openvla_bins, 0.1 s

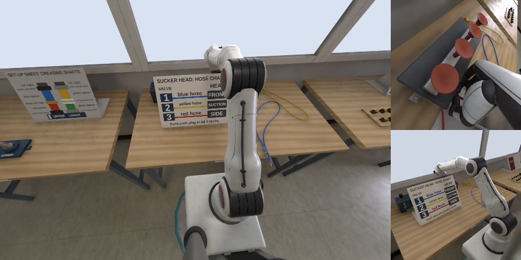R 140 -220 914, -31 65 70, 95 14 29, 0, tips 24 54 154, 26 81 155, 9 63 89, -14 61 79, -31 59 72. Base. Camera 1518, 0 -56 -83

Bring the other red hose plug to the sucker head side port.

128 128 128 128 129 129 0 128 128 128 128 128 128 128 128 128 128 128 128 128 128 128 128 128 128
